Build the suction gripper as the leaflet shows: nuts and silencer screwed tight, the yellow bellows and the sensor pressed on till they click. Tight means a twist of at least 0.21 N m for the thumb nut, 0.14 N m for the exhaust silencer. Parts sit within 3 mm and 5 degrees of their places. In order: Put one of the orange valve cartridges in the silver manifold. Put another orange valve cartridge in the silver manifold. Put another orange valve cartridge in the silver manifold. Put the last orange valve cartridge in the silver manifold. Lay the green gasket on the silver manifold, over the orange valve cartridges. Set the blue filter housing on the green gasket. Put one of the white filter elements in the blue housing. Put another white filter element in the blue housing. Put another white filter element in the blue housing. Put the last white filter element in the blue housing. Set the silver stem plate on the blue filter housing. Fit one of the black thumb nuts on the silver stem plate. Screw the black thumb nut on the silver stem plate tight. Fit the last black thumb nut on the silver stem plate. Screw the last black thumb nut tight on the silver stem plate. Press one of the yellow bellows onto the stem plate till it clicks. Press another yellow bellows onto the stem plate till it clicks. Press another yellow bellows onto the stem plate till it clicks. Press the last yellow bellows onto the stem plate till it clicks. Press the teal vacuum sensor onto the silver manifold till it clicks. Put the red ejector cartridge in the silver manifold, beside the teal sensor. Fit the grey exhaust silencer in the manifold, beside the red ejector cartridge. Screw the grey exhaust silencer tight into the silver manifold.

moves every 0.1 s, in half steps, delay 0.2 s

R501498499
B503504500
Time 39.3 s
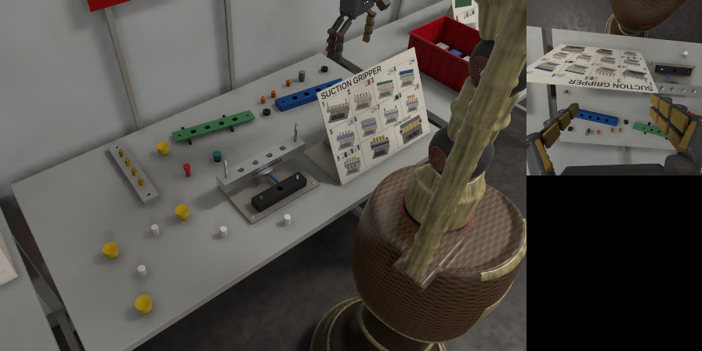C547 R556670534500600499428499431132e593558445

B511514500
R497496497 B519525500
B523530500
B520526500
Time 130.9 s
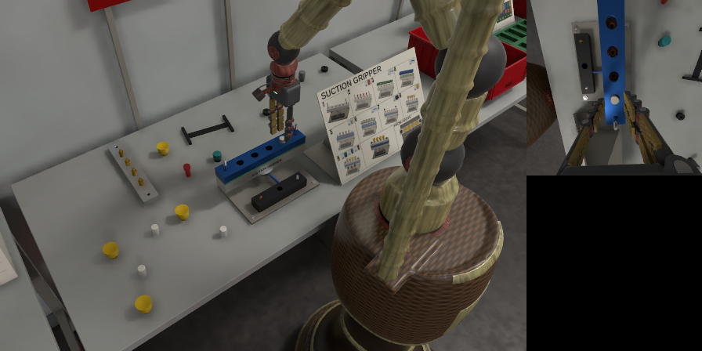C547 R507713498501600501441500581040e560568448

R437494411499496501500
R437498406497496500500
R440500405497496500500
R438502407497494503500
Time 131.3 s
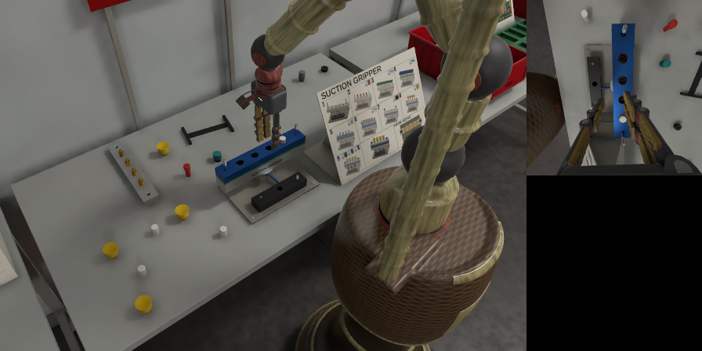C547 R495710482501600502439499579040e557567441

R438510407
R440518408497496503500
R442534412496496502500
R445550418496496502500
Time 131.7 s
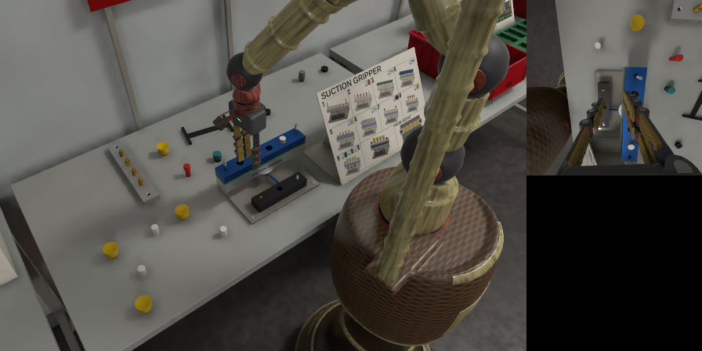C547 R482712463501600502437499577040e550569436

R451566426
R455576433497496503500
R464580444
R474576455
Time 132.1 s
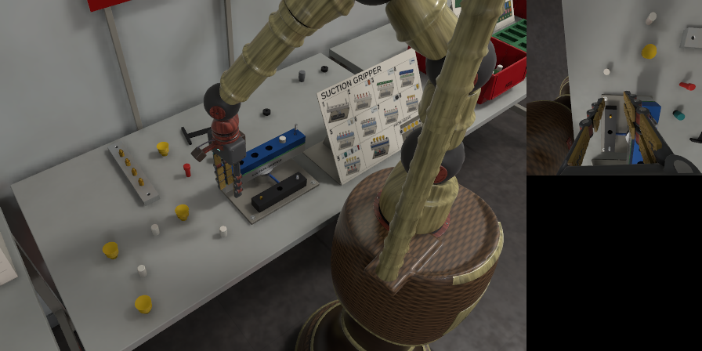C547 R471723447501600501435500576040e536576433

R483560468
R492542482
R497524492
R500510497499498501500
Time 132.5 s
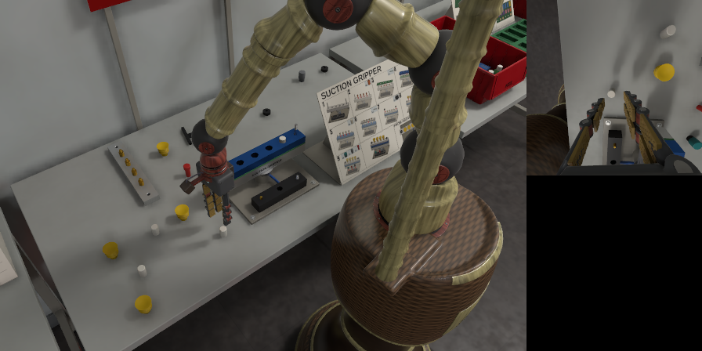C547 R465738438501600500434500575040e525584431

hold
R503500500
hold
hold
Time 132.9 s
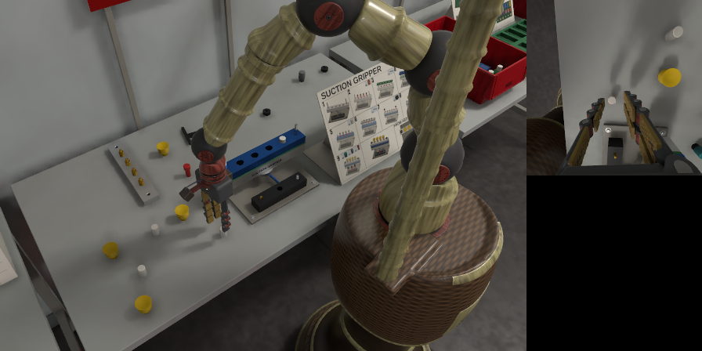C547 R464740437500600500433500574040e524585431

R503496500
R503498500500500500491
R506500500
R508508500
R514520499
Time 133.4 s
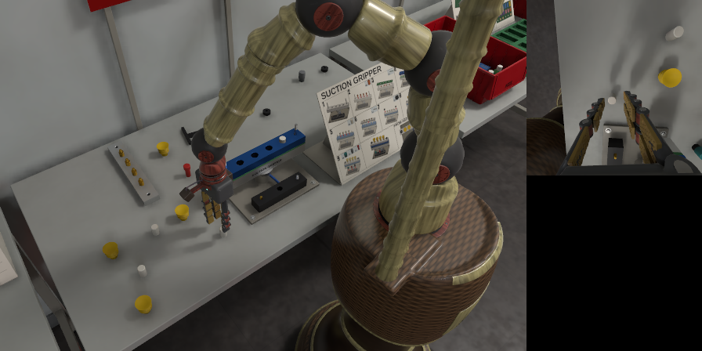C547 R465741437500600500433500574040e524585431

R514526499
R510524498
R503516500
R503508500
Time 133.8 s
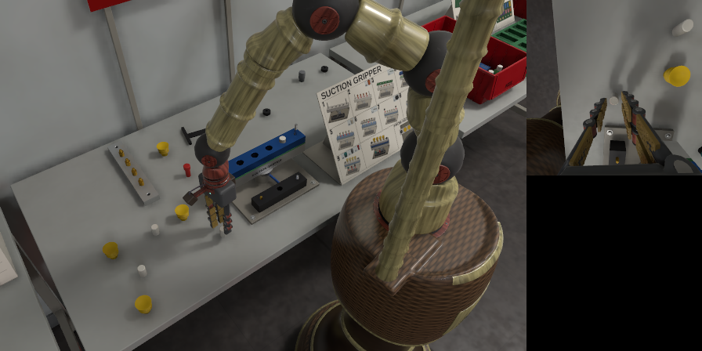C547 R466745437501600500433501574031e522588432

R503502500
hold
hold
hold
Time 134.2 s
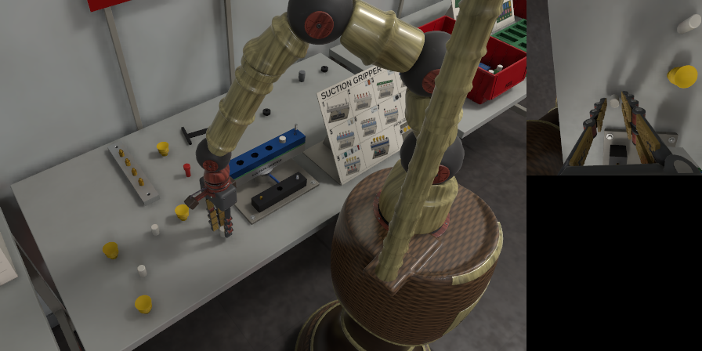C547 R467748437501600500433501574031e521589432

R503496500501500501484
hold
R503496500500500500500
hold
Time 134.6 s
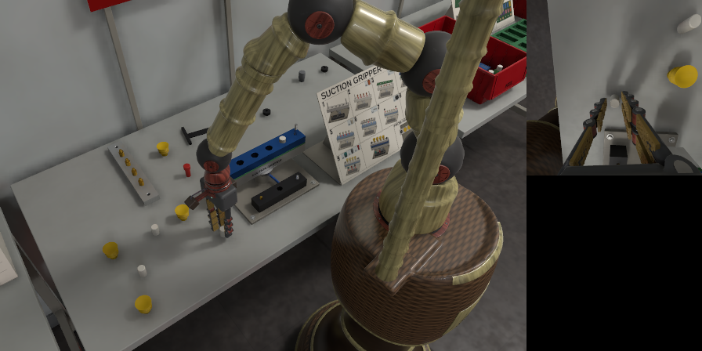C547 R467747437500600500433500574031e521588431

hold
hold
hold
hold
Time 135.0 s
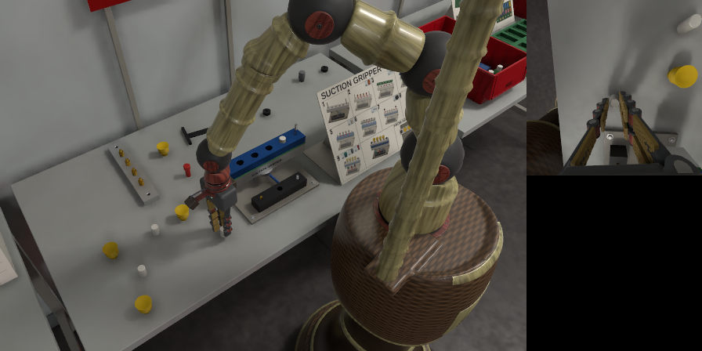C547 R467747437500600500433500574019e521588432

R503494500
R503492500500500500495
R503480503
R504462504
R509438514
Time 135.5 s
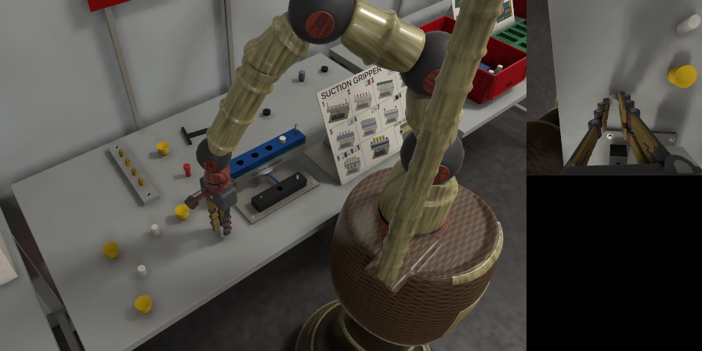C547 R467747437501600500433500574018e522588432

R520418529500502500500
R528408547500504500500
R537408558
R539414565501504499500
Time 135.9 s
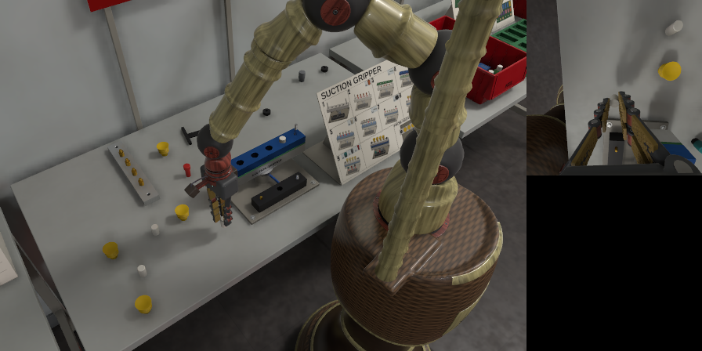C547 R469734441500600500434500575018e533578433

R540420569501504499500
R544432574500504497500
R550444582500504497500
R553460591501506499500
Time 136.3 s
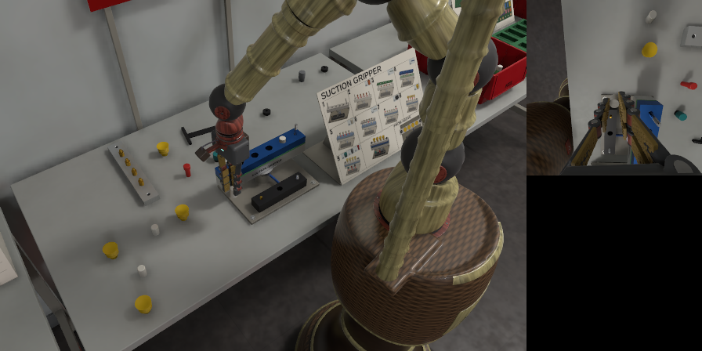C547 R476717455499600500436500576018e547570436

R555474595501506499500
R559486596501506499500
R559494596
R554500589503504497500
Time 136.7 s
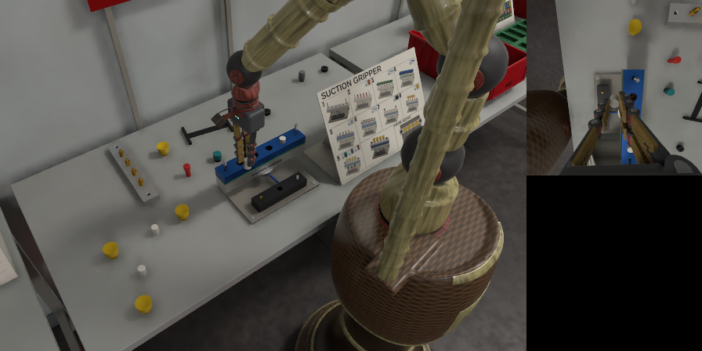C547 R486710473499600499438501579018e555568441

R547506577503504497500
R536512556
R523514537503502500500
R514512521
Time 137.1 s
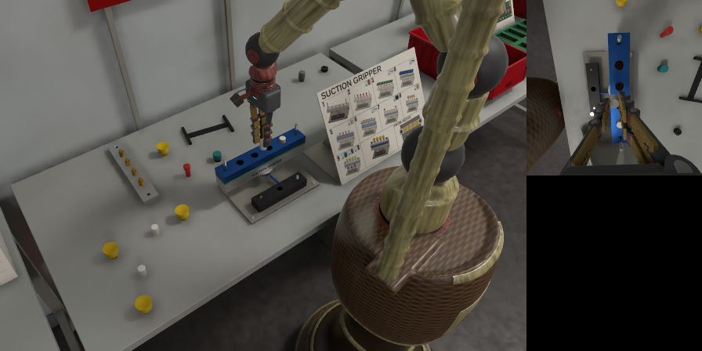C547 R496711490500600499441501581018e556568447

R509506508
R506500503
hold
hold
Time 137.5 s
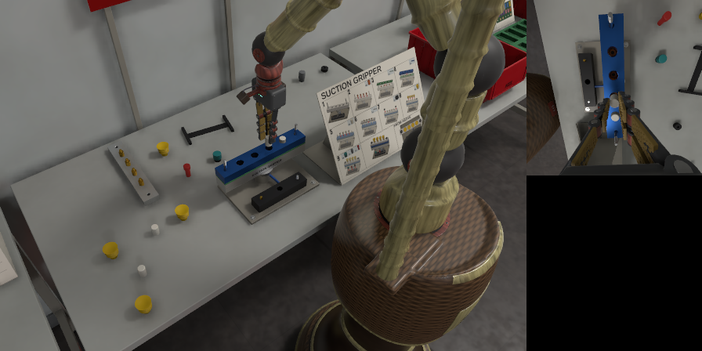C547 R498713493500600500441500581018e556569448

R501498501
hold
hold
hold
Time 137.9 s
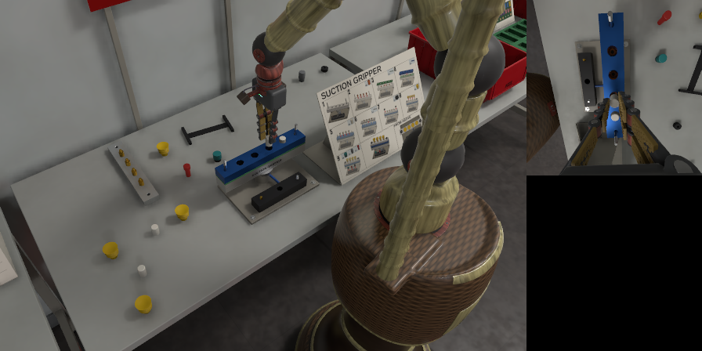C547 R498713494500600500441500581018e556569448

hold
R503502500
R503506500
R503510500503500500500
R503508500
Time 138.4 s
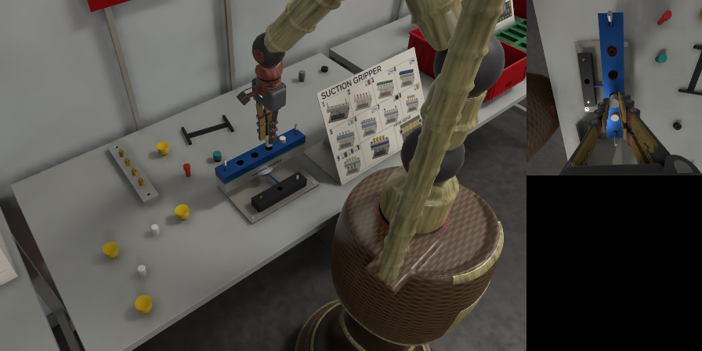C547 R498714494500600500441500581018e555570449

R504508498
R503508500
R503510500
R501510501
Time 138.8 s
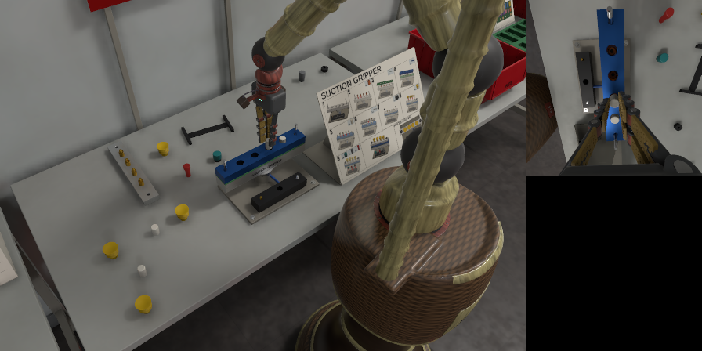C547 R498717494500600501441499581018e554570449

R503510500
R503508500
R503508500
R503508500
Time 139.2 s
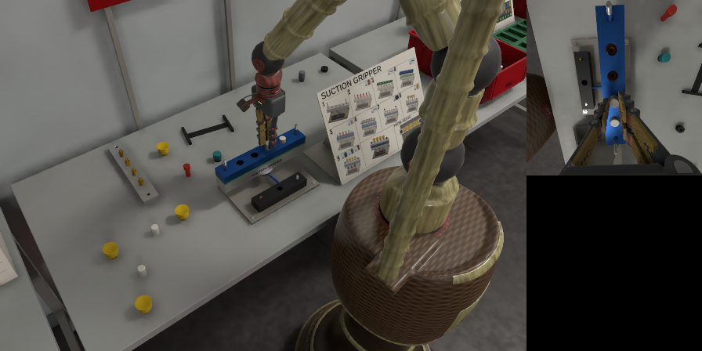C547 R498719494500600501441499581018e553571450

hold
hold
hold
R503498500500500500521
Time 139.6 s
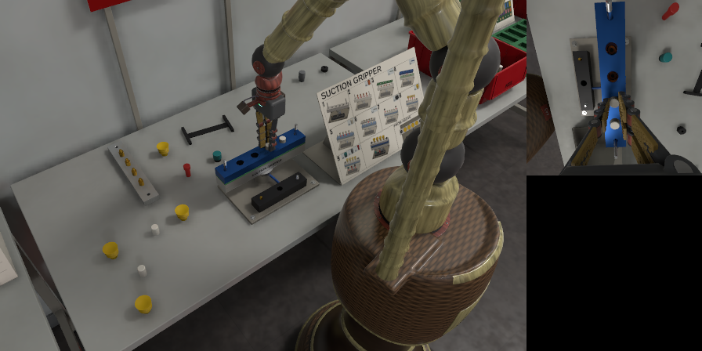C547 R498721494500600501441499581018e552572451

hold
hold
hold
hold
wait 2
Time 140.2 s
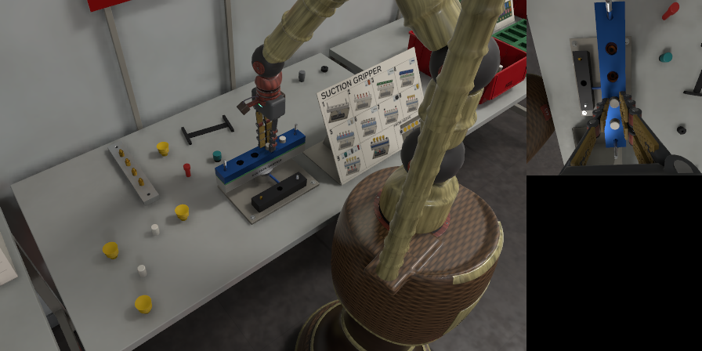C547 R498721494500600501441499581029e552572451

hold
R503496500
R503492500
R501476499
R497454495
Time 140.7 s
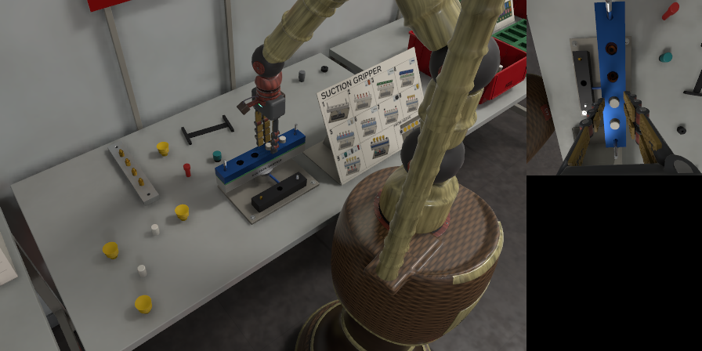C547 R498721494501600501441499581039e552572451

R479442484
R453446468500498500500
R428458451
R413470441497496500500
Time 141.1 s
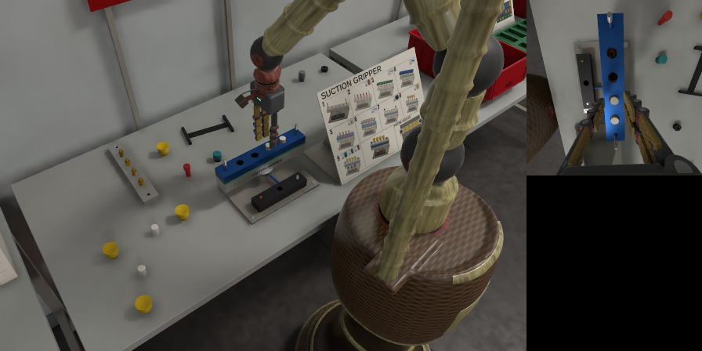C547 R495712491500600501441499581039e555569446

R406476437
R405480436499496501500
R406488437499496501500
R406498437
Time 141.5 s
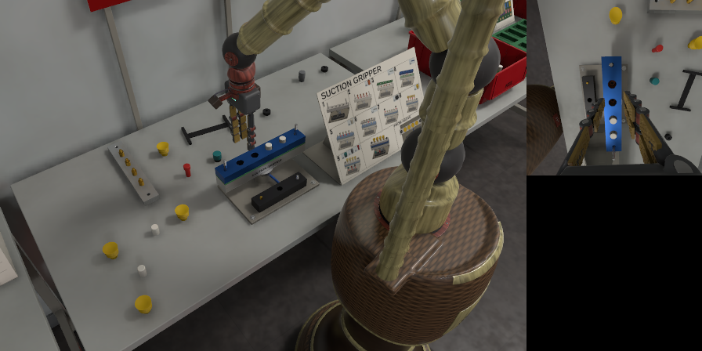C547 R477707479501600501439500580039e547570443

R408516438497496503500
R410536438
R415550442499496501500
R416556444
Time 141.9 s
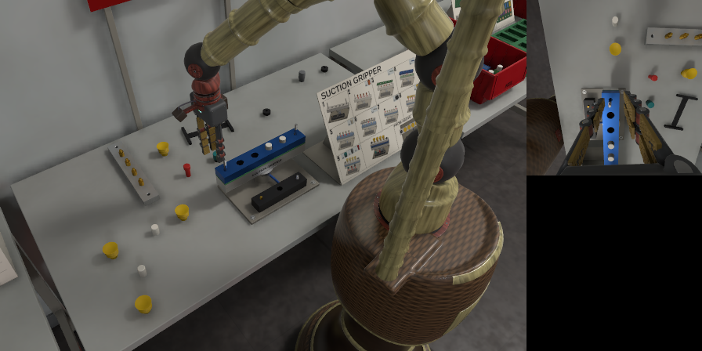C547 R457708466501600501437500578039e533575440

R418558445497498503500
R421558445499496504500
R421558445
R418558445500496503500
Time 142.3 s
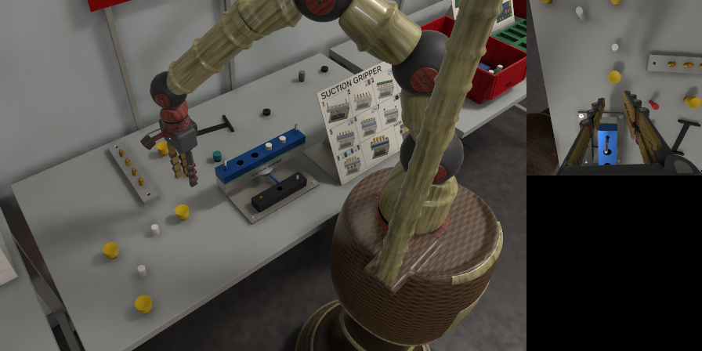C547 R439720455501600500436501577039e517586438

R424560447
R434558457497498503500
R453550468
R474536482499498504500
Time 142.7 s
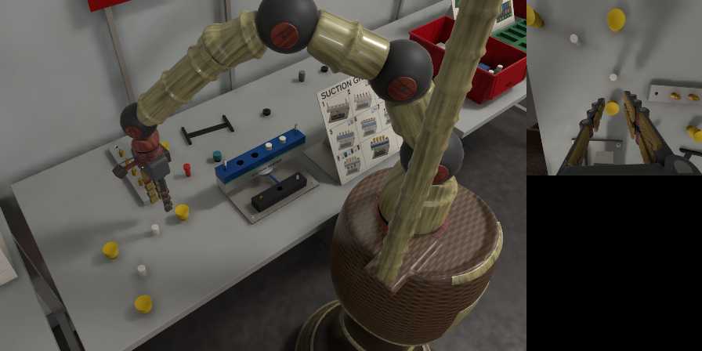C547 R422733443502600501434501575039e503600434

R490522491
R497510497
hold
hold
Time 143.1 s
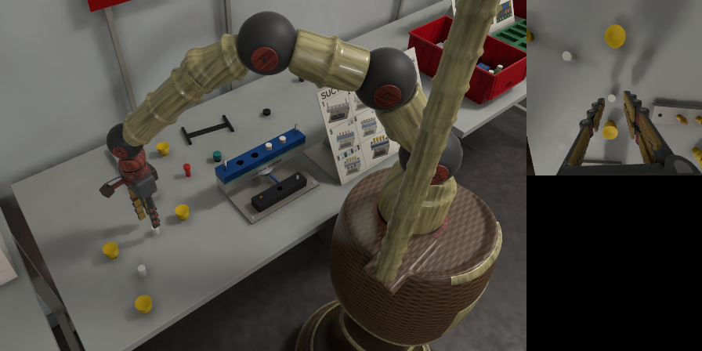C547 R417740440500600500433500574039e499605432

R501496501500500500500
hold
R503496500
R504498498500500500491
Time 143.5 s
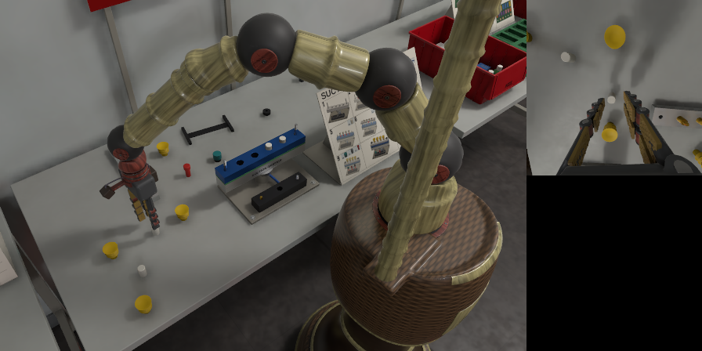C547 R416740440500600500433500574039e499605433

R506500500
R508508500
R513518498
R512526495
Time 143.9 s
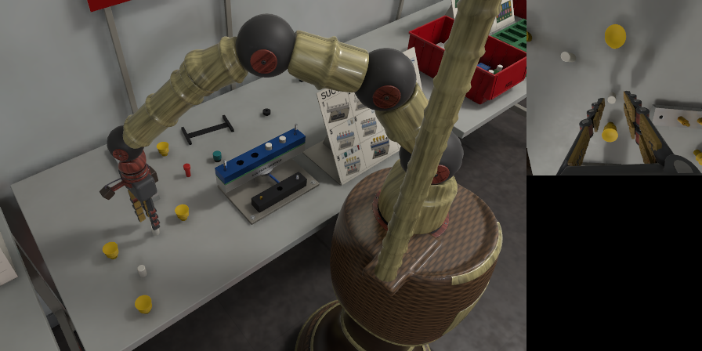C547 R417741440500600500433500574039e498605433

R508524497
R504516498
R503506500
R503500500
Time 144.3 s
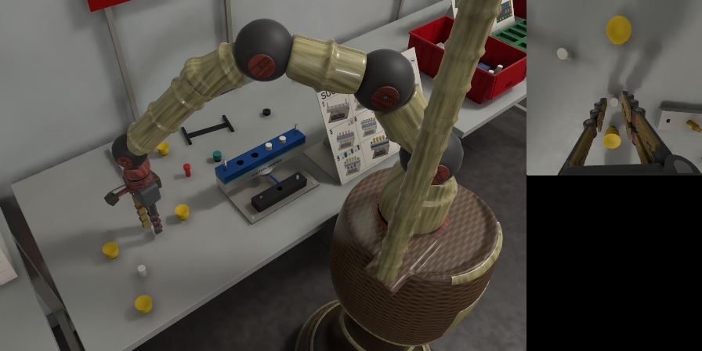C547 R418747439500600500433500574030e497608432

hold
hold
R503496500500500500484
hold
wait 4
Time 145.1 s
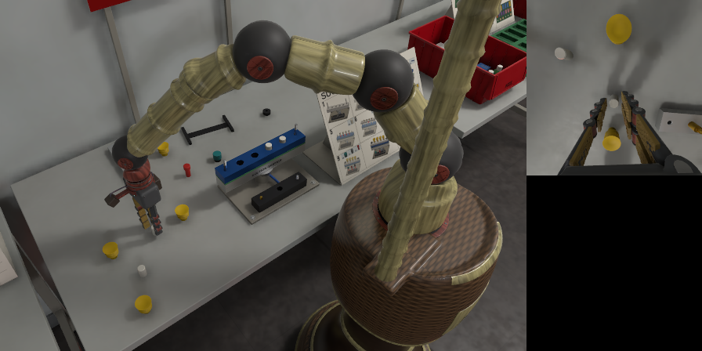C547 R418747439501600500433500574029e497608432

hold
hold
hold
R504492501500500500495
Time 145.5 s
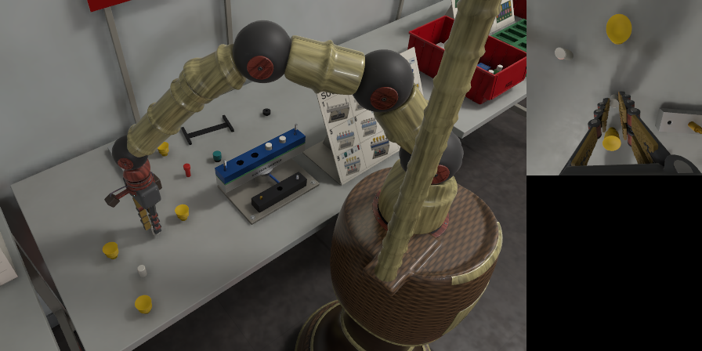C547 R418747439501600500433500574018e497608432

R506478503
R507458504
R520440510
R538424523501502501500
R559420537500504500500
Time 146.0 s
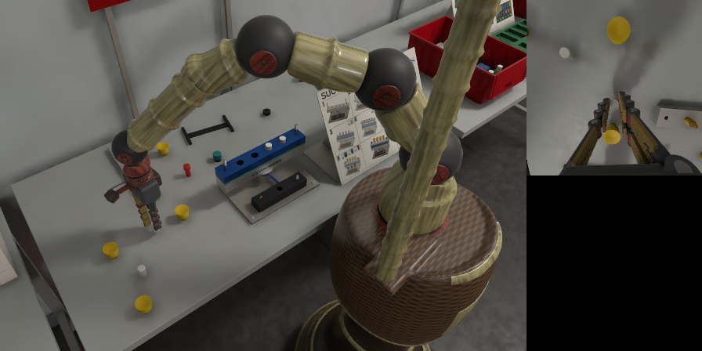C547 R419741440500600500433500574018e500603433

R569422546
R576430550499502499500
R576432550
R576432550500504497500
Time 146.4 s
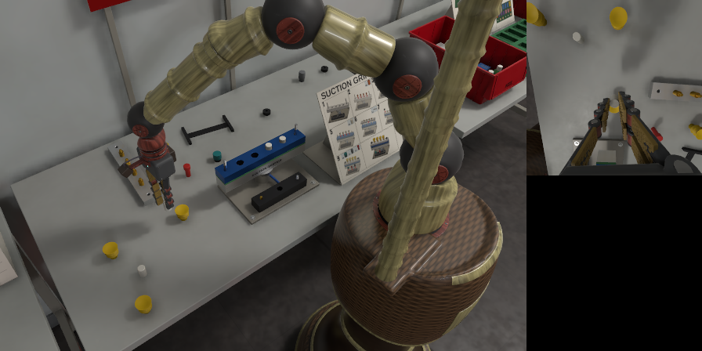C547 R432726449499600500435500576018e514589436

R576432550
R576432550501504499500
R576432550501504499500
R581436551
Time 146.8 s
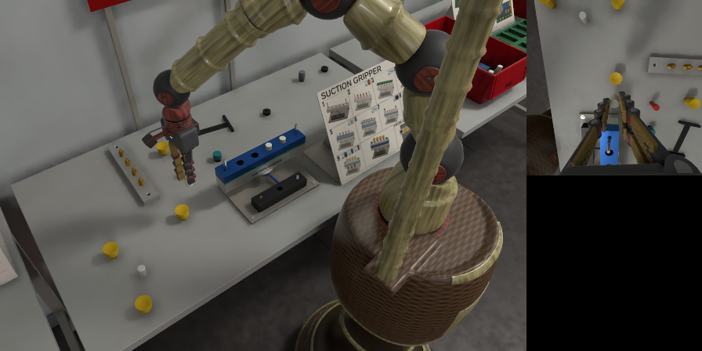C547 R447712459499600500436500577018e529578439

R584444554500504497500
R587460556
R590480559500504497500
R591506560
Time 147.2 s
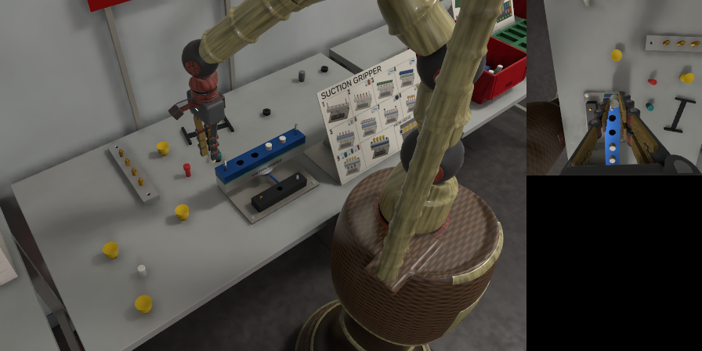C547 R464701470499600499439500579018e544570440

R590526559501504499500
R581540551501504499500
R565544542
R545540530501502499500
